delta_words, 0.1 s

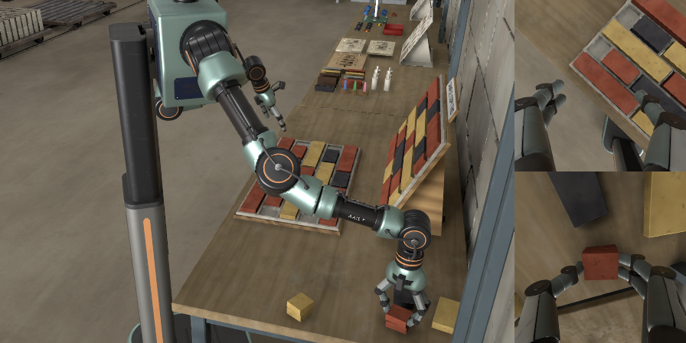R 338 894 950, 0 100 0, 83 0 -56, 44, tips 0 -30 145, 12 31 146, -12 31 146. L 73 781 1827, 34 91 24, 41 8 -91, 102, tips 0 60 146, 12 -59 147, -12 -59 147. Base. Camera 1791, 0 48 88, 100 0 0

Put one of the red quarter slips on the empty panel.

R right 1 up 6 close 15t500528489i500476493m500476493 L right 0 tipaway 0 open 1t500500500i500500500m500499500 B500500500
